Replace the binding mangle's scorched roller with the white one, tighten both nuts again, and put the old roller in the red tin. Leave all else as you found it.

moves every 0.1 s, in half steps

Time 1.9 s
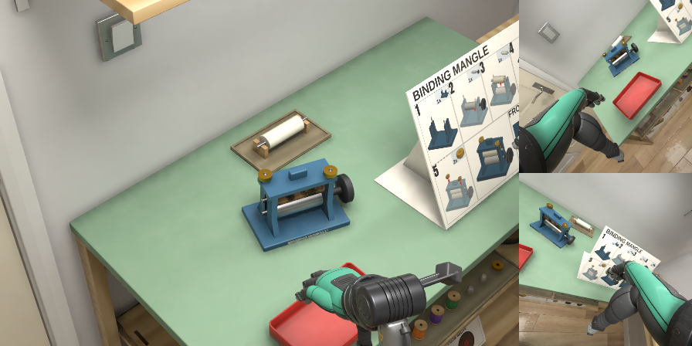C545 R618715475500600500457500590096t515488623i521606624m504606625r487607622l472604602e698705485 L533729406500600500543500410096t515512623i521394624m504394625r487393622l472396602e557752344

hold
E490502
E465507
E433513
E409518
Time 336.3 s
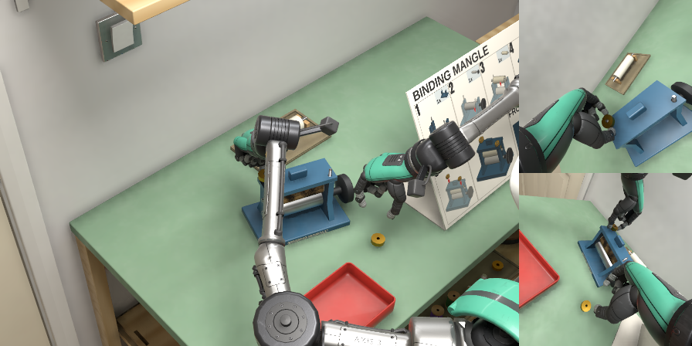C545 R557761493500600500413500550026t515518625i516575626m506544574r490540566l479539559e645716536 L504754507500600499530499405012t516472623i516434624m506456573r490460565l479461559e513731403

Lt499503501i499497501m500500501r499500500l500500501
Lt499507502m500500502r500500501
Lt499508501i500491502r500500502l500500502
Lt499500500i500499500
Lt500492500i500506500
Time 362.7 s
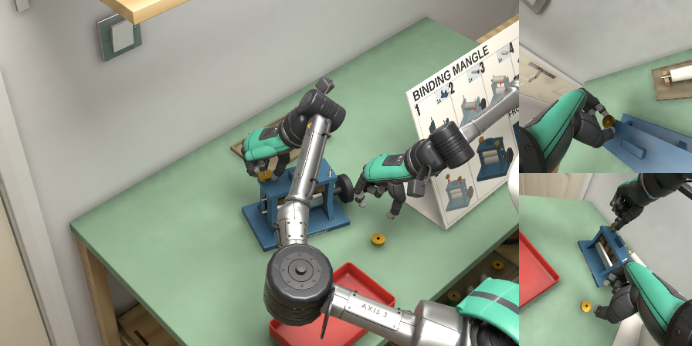C545 R557762493500600500413500550026t515518625i516575626m506544574r490540566l479539559e645717536 L504754507500600501595500470012t515472624i515436625m507455563r490457556l478458551e516719415

L500500500500468500500
L503498501500450500500
L503500501500448500500
L503500501500456500500
L502498499497462499500
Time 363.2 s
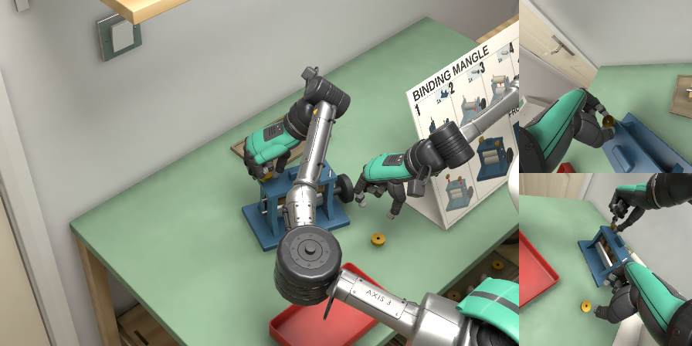C545 R557762493500600500413500550026t515518625i516575626m506544574r490540566l479539559e645717536 L504754507500600501600500509012t515472624i515436625m507455563r490457556l478458551e520719424

L502500499497466499500
L502500499500466500500
L502500499500466500500
L502500499500462500500
L502500499500458500500
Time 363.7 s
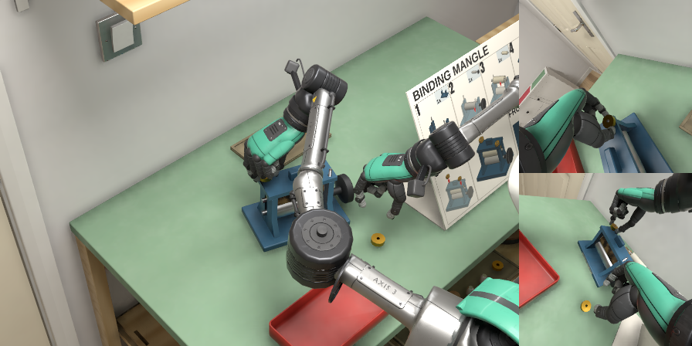C545 R557762493500600500413500550026t515518625i516575626m506544574r490540566l479539559e645717536 L504754507500600501591499541012t516472624i515436625m507455563r490457556l478458551e524719432

L500498500498456501500
L500498500498460501500
L500498500500476500500
hold
L500500500500498500500t501489498
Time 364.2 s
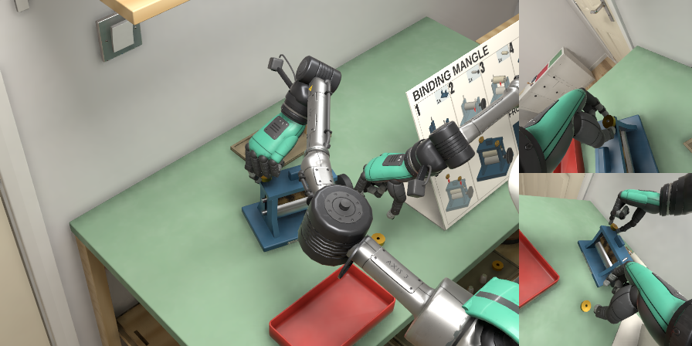C545 R557762493500600500413500550026t515518625i516575626m506544574r490540566l479539559e645717536 L504754507500600500580500560012t516472624i515436625m507455563r490457556l478458551e530712437

hold
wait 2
L500498500
hold
L500496500e504486500
hold
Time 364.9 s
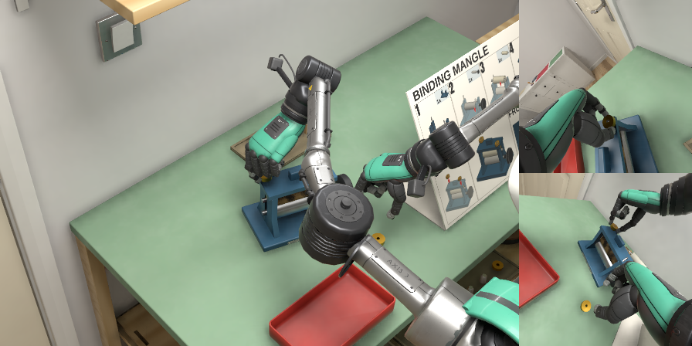C545 R557762493500600500413500550026t515518625i516575626m506544574r490540566l479539559e645717536 L504754507500600500579500561012t515472624i515436625m507455563r490457556l478458551e531711438

hold
hold
L500498500
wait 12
L502500499
hold
hold
Lt500490497i501509497
Lt500496499i501504499
Lt500501500i500499500
Li500499500
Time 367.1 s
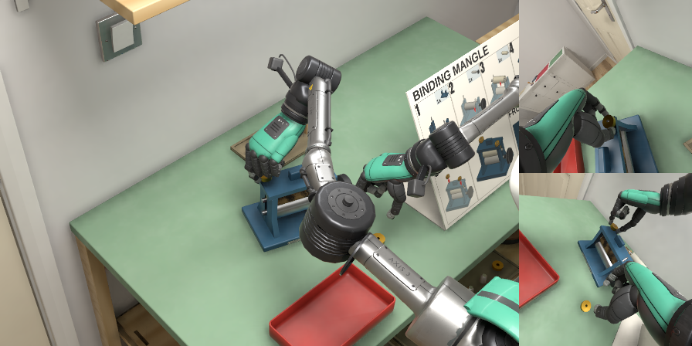C545 R557762493500600500413500550026t515518625i516575626m506544574r490540566l479539559e645717536 L504754507500600500579500561014t515474624i515435625m507455563r490457556l478458551e531711437

Lt500502500i500499500
Lt500502500i500498500
Lt500503500i500498500
Lt500501500i500498500m500500501
Lm500501505r500501502l500500503
Lt500499500i500499500m499502507r500502506l501502505
Lm499501507r500501504l501503506
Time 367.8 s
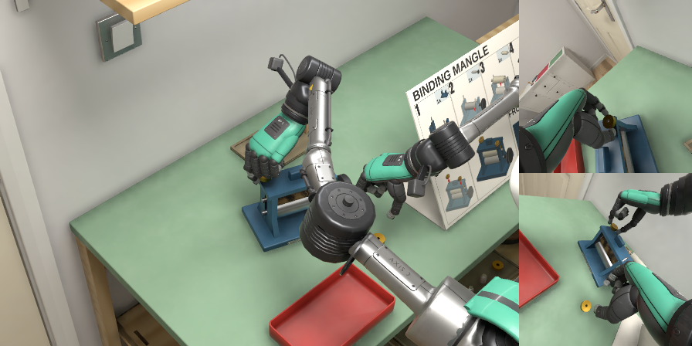C545 R557762493500600500413500550026t515518625i516575626m506544574r490540566l479539559e645717536 L504754507500600500579500561017t515476624i515431625m506457569r490459560l478459555e531711437

Lm499500506r500501506
Lm500499504r500501505l500500502
Lr500502503l500500502
Lr500500502
Lm500500501
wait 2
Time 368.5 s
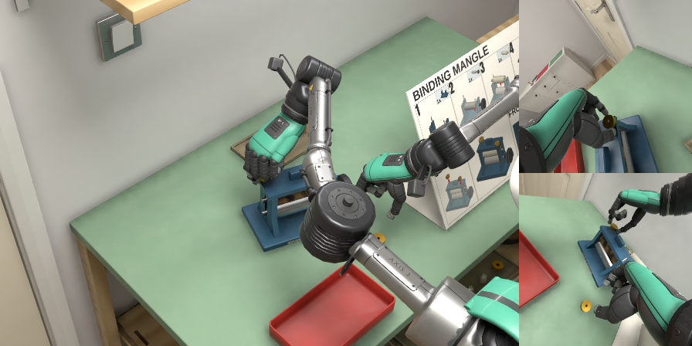C545 R557762493500600500413500550026t515518625i516575626m506544574r490540566l479539559e645717536 L504754507500600500579500561017t515475624i515431625m506457574r490460566l478461559e531711437

L500498500500508500500
L500498500500528500500
L500498500500546500500
L500500500500554500500
L502500499502558499500
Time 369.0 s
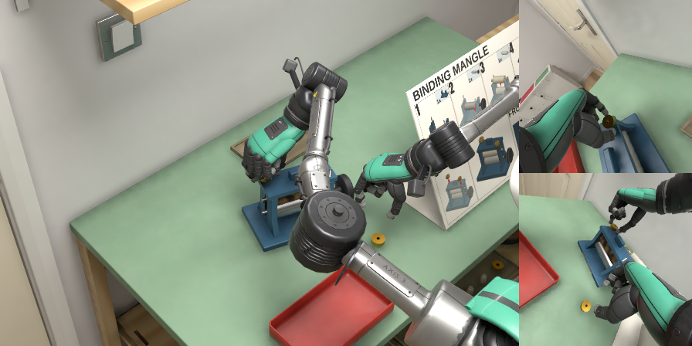C545 R557762493500600500413500550026t515518625i516575626m506544574r490540566l479539559e645717536 L504754507500600500593500536017t515475624i515431625m506457574r490460566l478461559e526710431

L502498499502560499500
L500498500502562499500
L500500500500564500500
L500500500500564500500
L502498499502562499500
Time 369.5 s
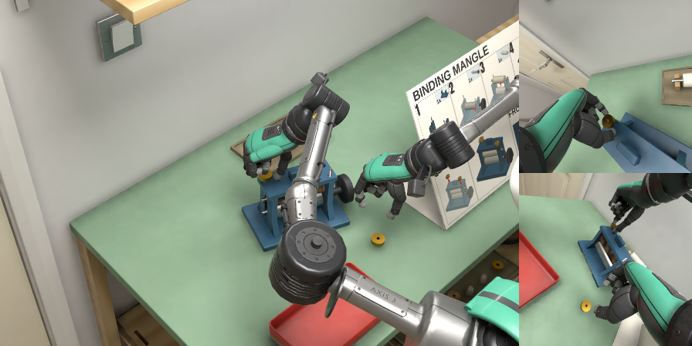C545 R557762493500600500413500550026t515518625i516575626m506544574r490540566l479539559e645717536 L504754507500600500598500480017t515475624i515431625m506457574r490460566l478461559e518711417

L500498500502542499500
hold
hold
L502500499
hold
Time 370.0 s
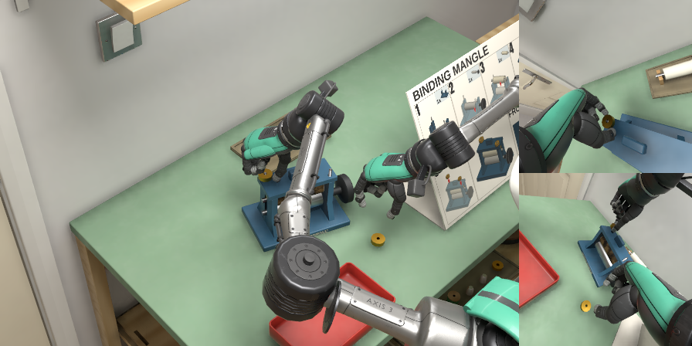C545 R557762493500600500413500550026t515518625i516575626m506544574r490540566l479539559e645717536 L505754507501600500592500462017t515475624i515431625m506457574r490460566l478461559e516712412

hold
hold
hold
Lt500495500i500505500
hold
Lt500495500i500503500
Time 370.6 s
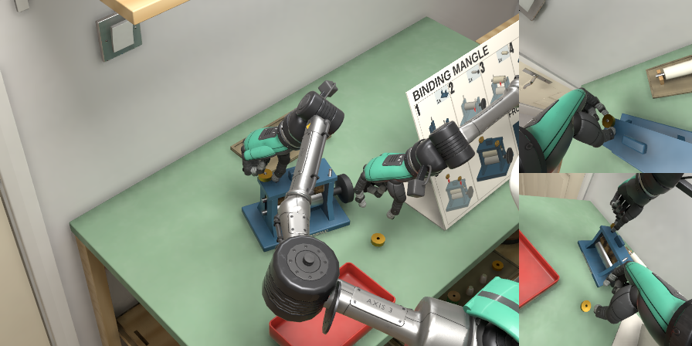C545 R557762493500600500413500550026t515518625i516575626m506544574r490540566l479539559e645717536 L504754507501600500593500462013t515473625i515433626m506457574r490460566l478461559e516712412

Lt500498499i500504499
Lt500493498i501508498m500500499r500500499l501500499
Lt501489497i502512497m500500497r500500497l501500497
Li502513496
Lt501489497m500500497r500500497
Lt500489497m500500497r500500497l500500498
Lm500500497l500500498
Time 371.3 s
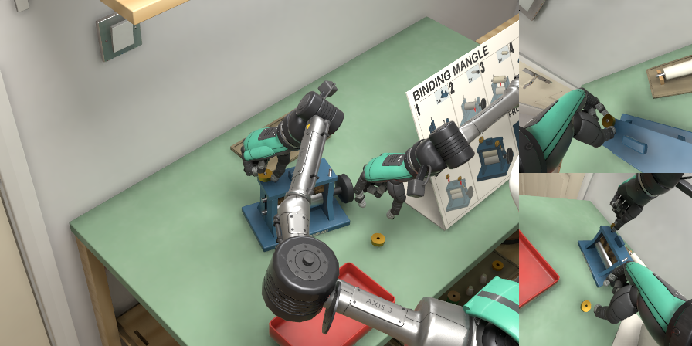C545 R557762493500600500413500550026t515518625i516575626m506544574r490540566l479539559e645717536 L504754507501600500593499462011t516472624i515434625m506457570r490460562l479461556e516712412

Lm500500497r500500497l500499498
hold
Lm500500497r500499497l500499498
hold
Lm500500497r500499498l500499498
hold
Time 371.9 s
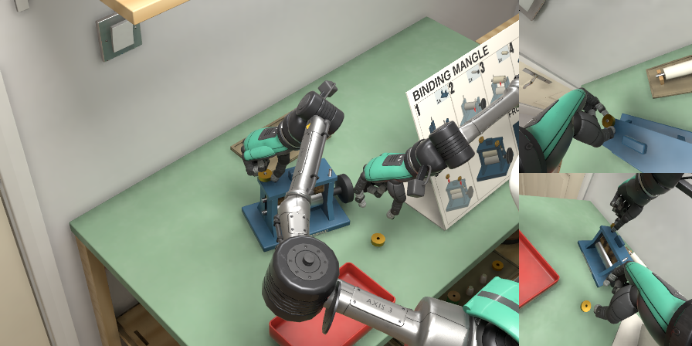C545 R557762493500600500413500550026t515518625i516575626m506544574r490540566l479539559e645717536 L504754507501600500593499462011t515471624i515434625m507457564r490459557l478459552e516712412

hold
Lm500499499r500499499
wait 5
L502498499500492500500
L500498500500468500500
L501498502500446500500
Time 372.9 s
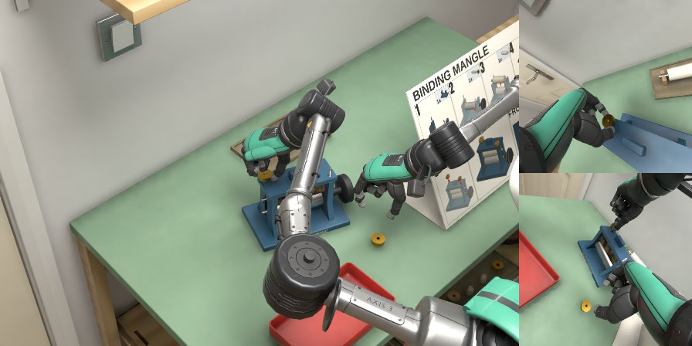C545 R557762493500600500413500550026t515518625i516575626m506544574r490540566l479539559e645717536 L504754507501600501596499471012t515471624i515435625m507456563r490458556l478459551e517712414

L503498501498436501500
L502498499498436501500
L502498499498436501500t504489497i501511497m500499500r500499499
L502498499501438502500
L502498499500442500500
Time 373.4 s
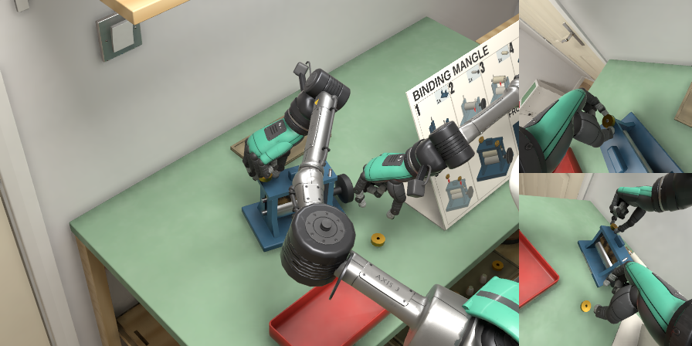C545 R557762493500600500413500550026t515518625i516575626m506544574r490540566l479539559e645717536 L504754507500600501596500528012t514471624i515435625m507455563r490457556l478459551e524712428

L500500500498444501500
L500500500498446501500
L500498500500464500500
L500498500500486500500
hold
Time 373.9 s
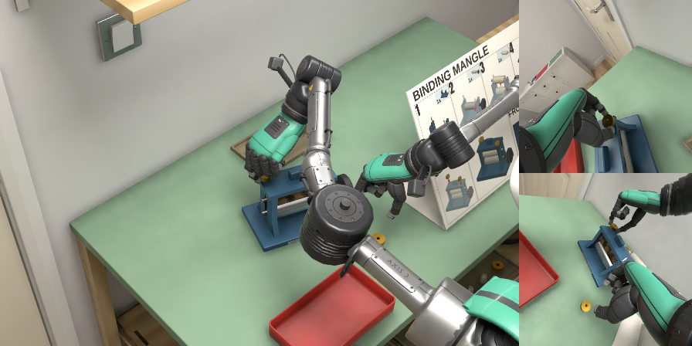C545 R557762493500600500413500550026t515518625i516575626m506544574r490540566l479539559e645717536 L504754507500600500579500561012t515471624i515435625m507455563r490457556l478459551e531712438

hold
hold
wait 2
L500498500e503488501
L500496500
hold
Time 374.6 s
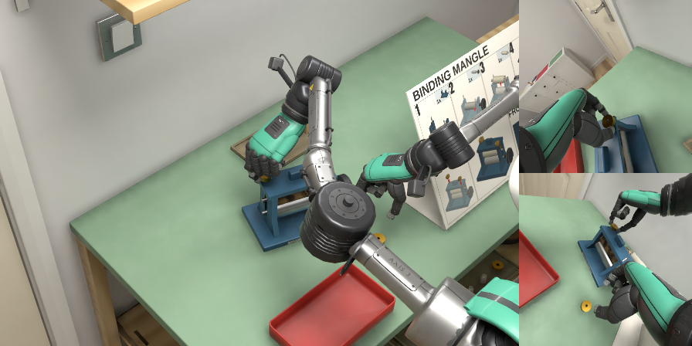C545 R557762493500600500413500550026t515518625i516575626m506544574r490540566l479539559e645717536 L504754507500600500579500561012t515471624i515435625m507455563r490457556l478459551e531711438

hold
L500498500
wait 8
Lt501489497
L502498499
hold
hold
hold
L500500500
hold
hold
Lt501492498i501509498
Lt500497499i500503499
Lt500501500i500499500
Lt500501500i500499500
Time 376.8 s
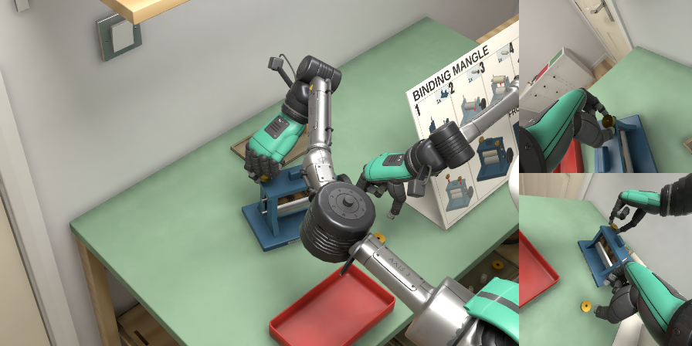C545 R557762493500600500413500550026t515518625i516575626m506544574r490540566l479539559e645717536 L504754507500600500579500561014t514473624i515433625m507455563r490457556l478459551e531711438

Lt500501500i500499500
hold
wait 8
L500498500500512500500
L500500500500532500500
L501498497500548500500
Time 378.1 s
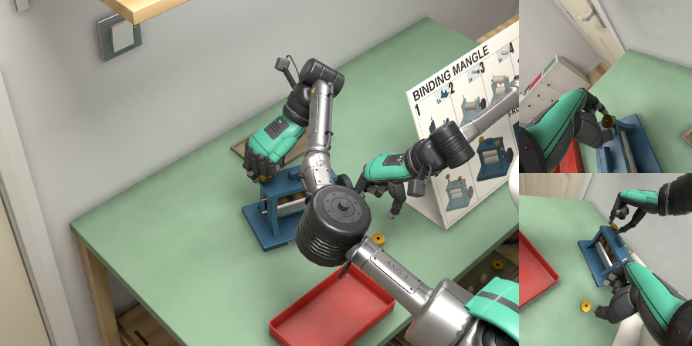C545 R557762493500600500413500550026t515518625i516575626m506544574r490540566l479539559e645717536 L504754507500600500588500548015t514474624i515432625m507455563r490457556l478459551e529710435

L501498497500556500500
L499498498502558499500
L500500500502560499500
L500500500500562500500
L500498500500564500500t500501500m500501502r500501501l500501501
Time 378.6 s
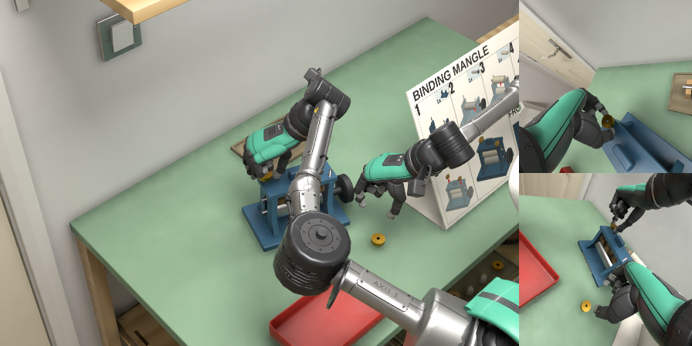C545 R557762493500600500413500550026t515518625i516575626m506544574r490540566l479539559e645717536 L504754507500600500600500495015t514474624i515432625m507455563r490457556l478459551e521710422

L499498498502564499500m500501505r500501502l500501504
L501498497502564499500i500499500m500501507r500502506l500501503
L499500498502562499500t501500500l500500503
L500500500500562500500m500500502
L500500500500564500500m500500502r500500502l500500502
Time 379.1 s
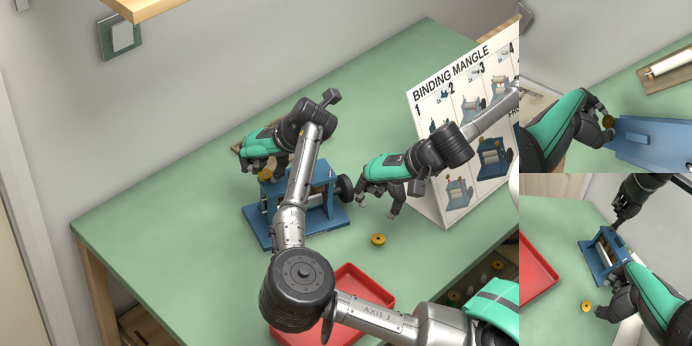C545 R557762493500600500413500550026t515518625i516575626m506544574r490540566l479539559e645717536 L504754507500600500581500441016t515475624i515431625m507456570r490459562l478459555e515714408

L502498499502564499500t500501500m500500502r500500502
L499500498502562499500m500501503r500500502l500500502
L499500498502562499500m500500502r500500502
L499500498500564500500m499500502r500500502l501501503
L500498500500564500500
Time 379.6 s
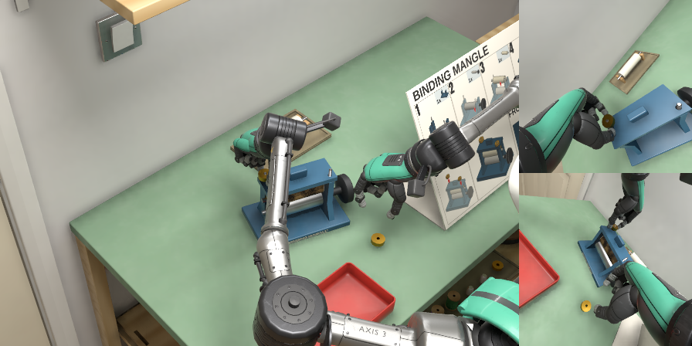C545 R557762493500600500413500550026t515518625i516575626m506544574r490540566l479539559e645717536 L504754507500600500535500406017t515475624i515431625m506457573r490459565l478460559e513719400

L500500500502560499500r500500501l501501501
L500500500502538499500m500500501
hold
hold
hold
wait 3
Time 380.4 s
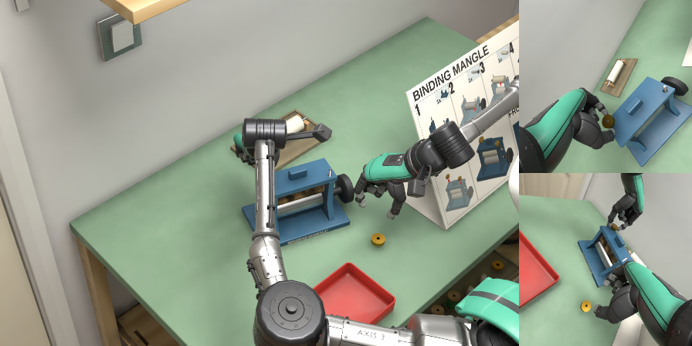C545 R557762493500600500413500550026t515518625i516575626m506544574r490540566l479539559e645717536 L504754507501600500513500401017t515475624i515431625m506457574r490460566l479461559e512722400

Lt500496500i500504500
hold
Li500504500
Lt500501500i500501500
Lt501497499i501504499m500499500
Lt501492498i501508498m500500497r500500497l500500498
Lt501490498i501511497
Lm500500497r500500497l501500497
Lt501490498m500500497r500500497
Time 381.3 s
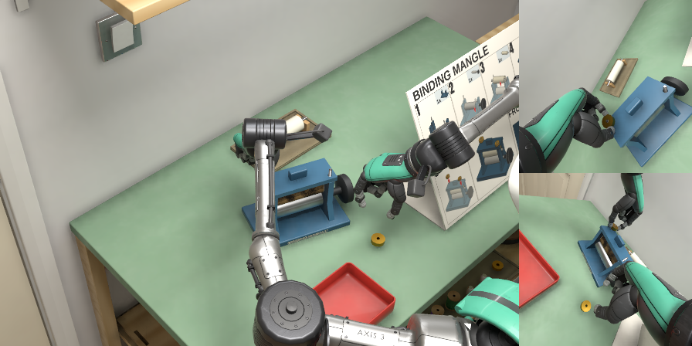C545 R557762493500600500413500550026t515518625i516575626m506544574r490540566l479539559e645717536 L504754507501600500513500401011t515472624i515435625m506457571r490460563l479461557e512722400

Lm500500497l501499498
Li502510497m500500497r500500497l500500498
Lm500500497l500500498
Lm500500497r500500497l500500498
hold
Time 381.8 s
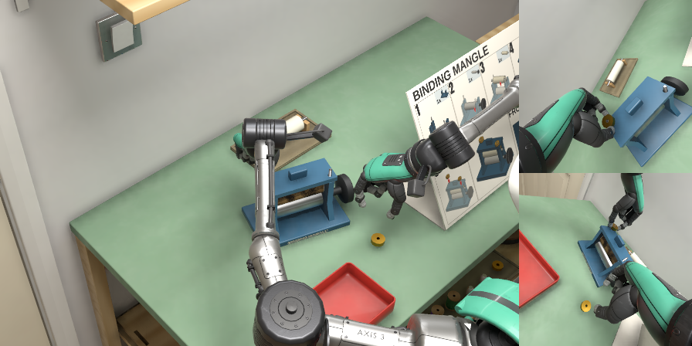C545 R557762493500600500413500550026t515518625i516575626m506544574r490540566l479539559e645717536 L504754507501600500513500401011t515471624i516435625m506457566r491460558l479460553e512722400

Lm500500497r499499498l500499498
hold
hold
Lm500498499r500499499l500499499
hold
hold
Lr500498499
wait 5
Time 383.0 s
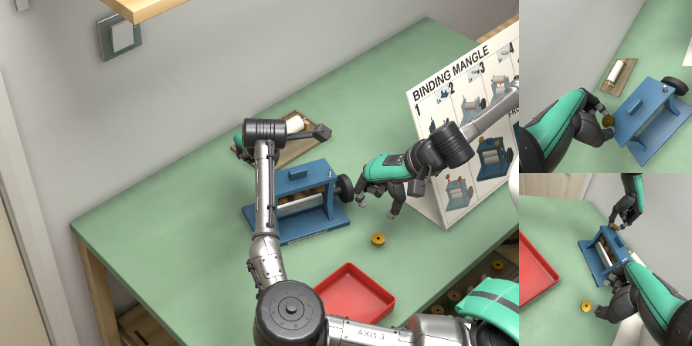C545 R557762493500600500413500550026t515518625i516575626m506544574r490540566l479539559e645717536 L504754507501600500513500401012t515471624i516435625m506455563r490457556l478459551e512722400

L501498497500484500500
L501500497500454500500
L502500499500432500500
L502498499498424501500
L500498500498424501500
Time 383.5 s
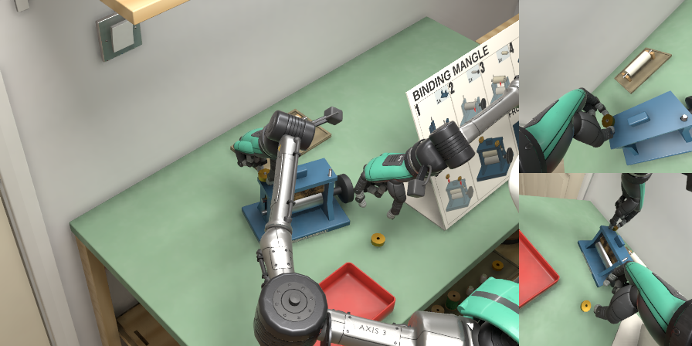C545 R557762493500600500413500550026t515518625i516575626m506544574r490540566l479539559e645717536 L504754507501600500558500419011t515471624i516434625m506455563r490457556l478459551e513719401

L500498500500422500500
L502498499500422500500
L500500500498424501500
L500500500498424501500
L500498500498422501500
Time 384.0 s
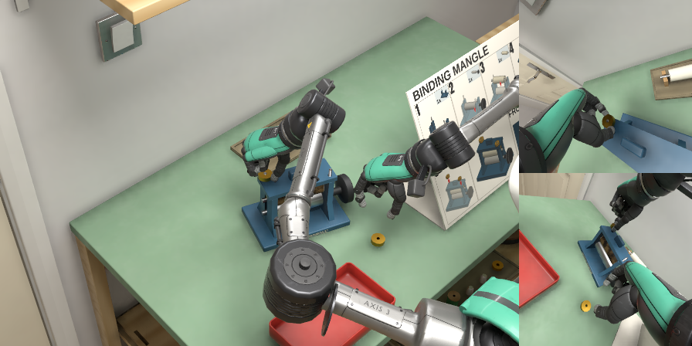C545 R557762493500600500413500550026t515518625i516575626m506544574r490540566l479539559e645717536 L504754507501600501597500475012t515471624i516435625m506455563r490457556l478459551e516716414

L500498500498422501500
L502500499500424500500
L503500501500432500500
L503500501498442501500
L502500499498452501500
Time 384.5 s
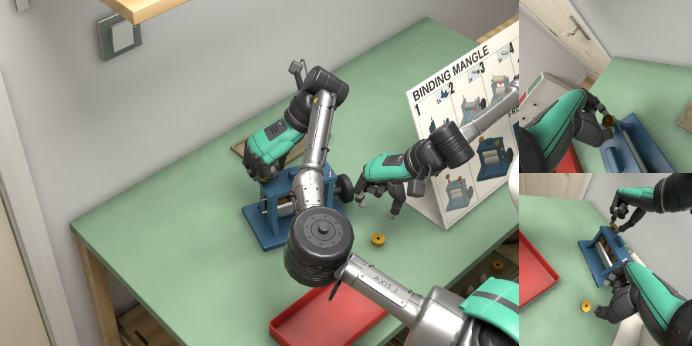C545 R557762493500600500413500550026t515518625i516575626m506544574r490540566l479539559e645717536 L504754507500600501593500536012t515471624i516435625m506455563r490457556l478459551e524716430

L502500499498456501500
L502500499500454500500
L500498500500464500500
L500498500500482500500
hold
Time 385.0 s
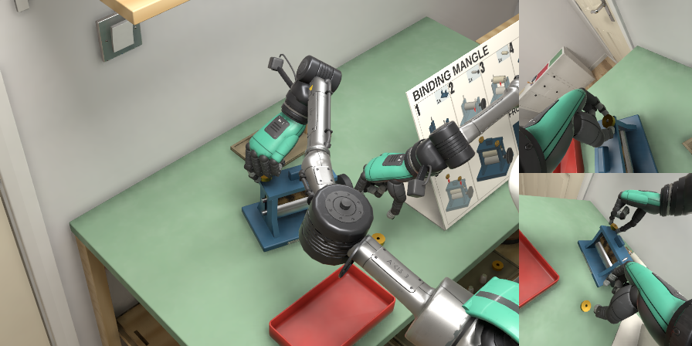C545 R557762493500600500413500550026t515518625i516575626m506544574r490540566l479539559e645717536 L504754507500600500579500561012t515471624i516435625m506455563r490457556l478459551e530712438

hold
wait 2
L500498500
L500496500e504488500
hold
L502496499
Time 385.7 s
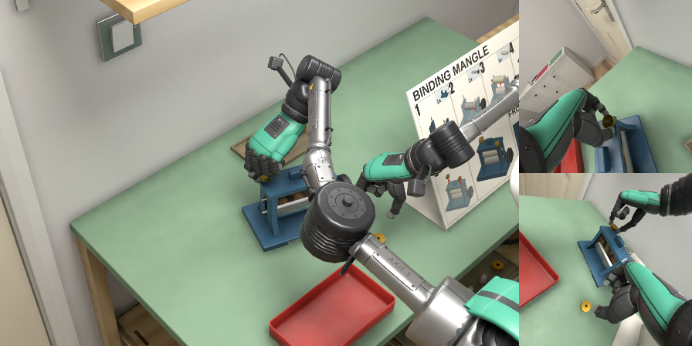C545 R557762493500600500413500550026t515518625i516575626m506544574r490540566l479539559e645716536 L504754507500600500579500561012t515471624i516435625m506455563r490457556l478459551e531711438

R502500499 L502498499
hold
hold
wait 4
Lt503490498
hold
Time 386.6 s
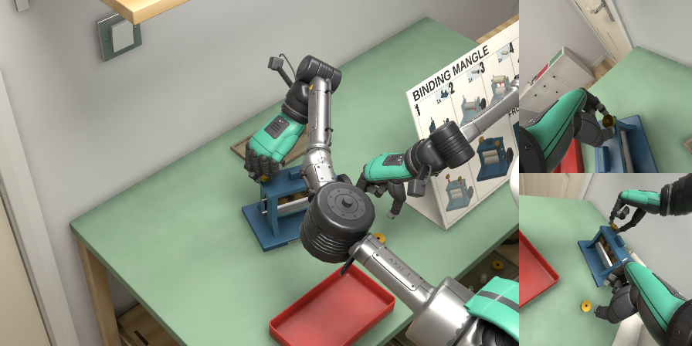C545 R557761493500600500413500550026t515518625i516575626m506544574r490540566l479539559e645716536 L504754507500600500579500561012t515471624i516435625m506455563r490457556l478459551e531711437

L500498500t501490497
hold
hold
hold
hold
hold
hold
hold
Lt501494499i501507499
Lt500499500i500502500
Lt500501500i500499500
Lt500501500i500499500
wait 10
L500500500500506500500
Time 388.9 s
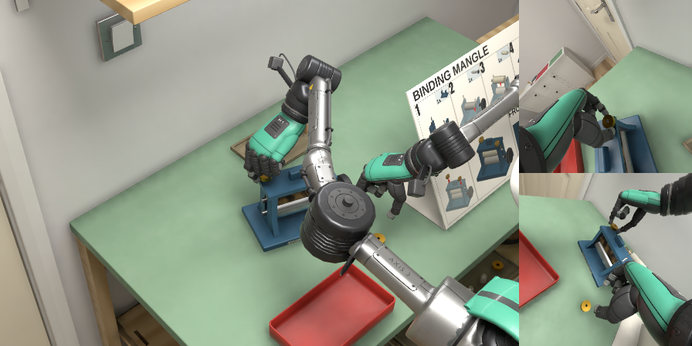C545 R557761493500600500413500550026t515518625i516575626m506544574r490540566l479539559e645716536 L504754507500600500580500561015t514473624i516433625m506455563r490457556l478459551e531711438

L500500500500526500500
L500500500500546500500
L501498497500554500500
L501498497502556499500i500500499
L502500499502560499500
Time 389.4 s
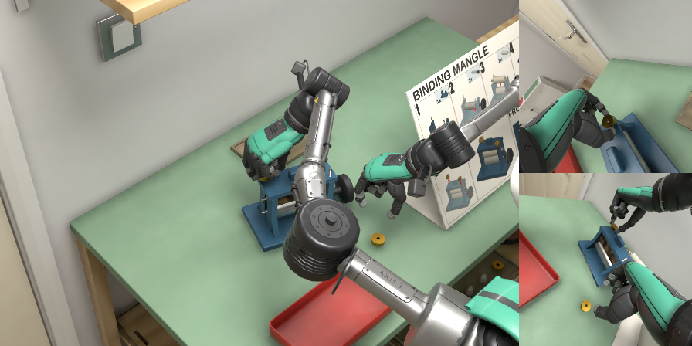C545 R557761493500600500413500550026t515518625i516575626m506544574r490540566l479539559e645716536 L504754507500600501598500522015t515474624i516433625m506455563r490457556l478459551e524710428

L500500500500564500500
L499498498500564500500
L499498498502562499500
L502500499502562499500i500501500
L500500500500544500500
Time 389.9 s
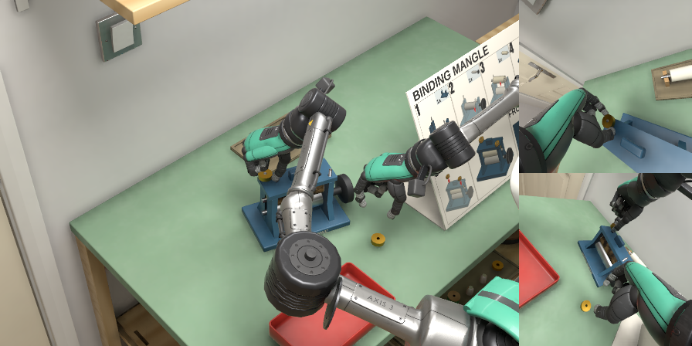C545 R557761493500600500413500550026t515518625i516575626m506544574r490540566l479539559e645716536 L504754507500600500594500466015t515473624i516433625m506455563r490457556l478459551e517712414

L500498500500520500500
hold
hold
Li500501500
L502500499
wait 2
Li500498501m500501506r500502505l500502504
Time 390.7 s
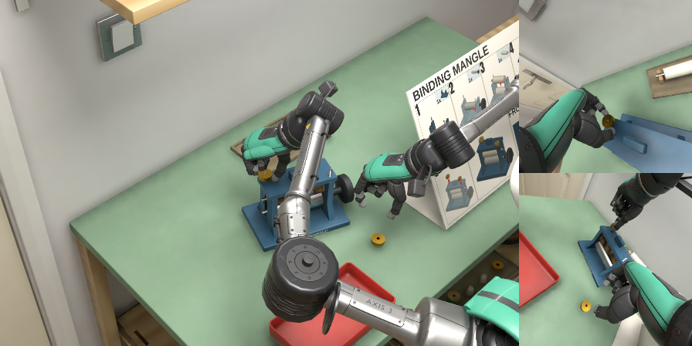C545 R557761493500600500413500550026t515518625i516575626m506544574r490540566l479539559e645716536 L504754507501600500592500462015t515473624i515433625m506455563r490457556l478459551e516712412

Lt500496500m500502512r500503510l501502509
hold
Lt500496500i499499500
Lt501497499i500505499m500500501l500500501
Lt501493498i501509498m500500498r500500498l500500498
Lt501491497i501511497m500500497r500500497
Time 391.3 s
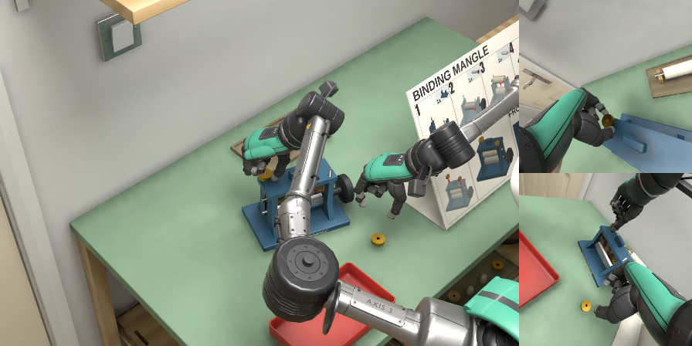C545 R557761493500600500413500550026t515518625i516575626m506544574r490540566l479539559e645716536 L505754507501600500592500462011t515471624i515433625m506457574r490460565l479461559e516712412

Lt501492498i501509498m500500497r500500497l501500497
Lt501491498i501509498m500500497r500500497
L500498500m500500497r500500497l501500498
Li501509498m500500497r500500497l500500498
Lm500500497r500500497l500500498
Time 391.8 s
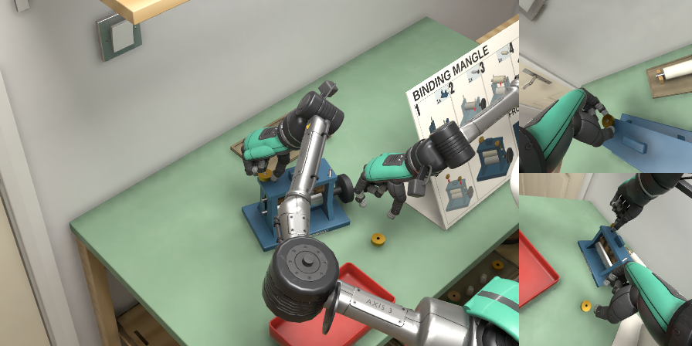C545 R557761493500600500413500550026t515518625i516575626m506544574r490540566l479539559e645716536 L504754507501600500592500462011t515471624i515434625m507457569r490460560l479461555e516712412

Lt501490497i501510497m500500497l500500498
Lm500500497r500499498l500499498
Lt501489497m500500497r500499498l500499498
Lm500499498l500499498
hold
Lm500499499r499499499l500499499
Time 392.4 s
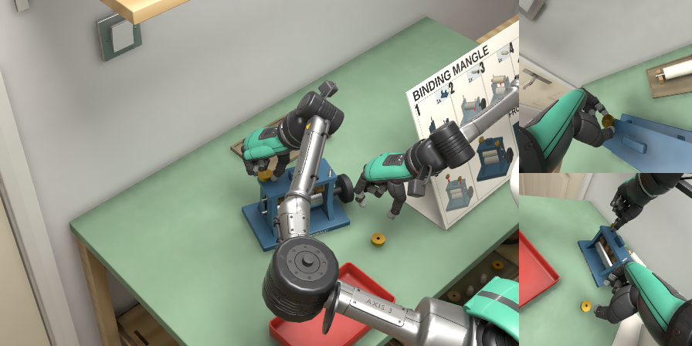C545 R557761493500600500413500550026t515518625i516575626m506544574r490540566l479539559e645716536 L504754507501600500592500462011t515471624i515434625m507455563r490459556l478459551e516712412

hold
hold
Lr500498499
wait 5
L500498500500492500500
L500498500500470500500
L500498500500448500500
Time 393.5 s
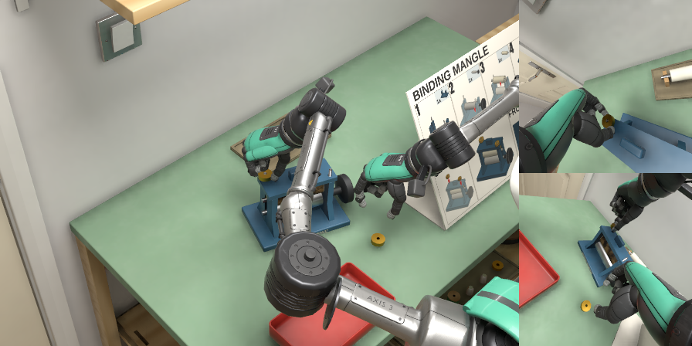C545 R557761493500600500413500550026t515518625i516575626m506544574r490540566l479539559e645716536 L504754507501600501597499475011t515471624i515435625m507455563r490457556l478459551e517712414

L501498502500438500500
L500498500500436500500
L500498500498436501500
L500498500498436501500
L502498499498440501500
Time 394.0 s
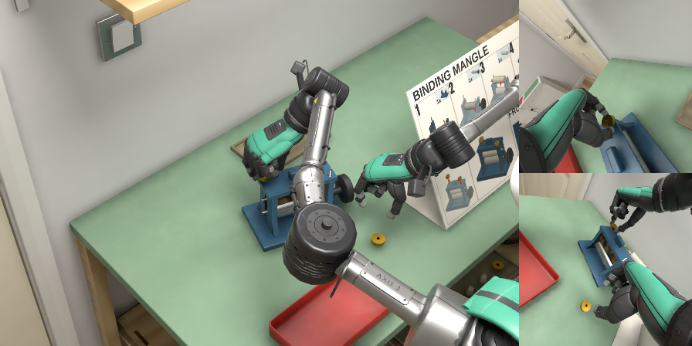C545 R557761493500600500413500550026t515518625i516575626m506544574r490540566l479539559e645716536 L504754507500600501595499533011t514471624i515435625m507455563r490457556l478459551e524713428

L502500499500444500500
L502500499500448500500
L500498500498462501500
hold
hold
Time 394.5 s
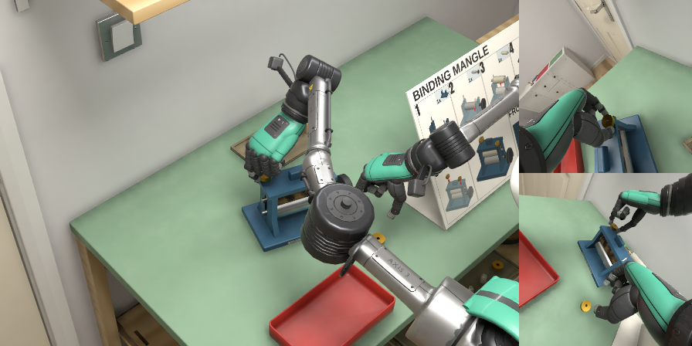C545 R557761493500600500413500550026t515518625i516575626m506544574r490540566l479539559e645716536 L504754507500600500579500561011t514471624i515435625m507455563r490457556l478459551e531712438

hold
L500498500500500500500t504489498
hold
hold
Le503488501
L500496500
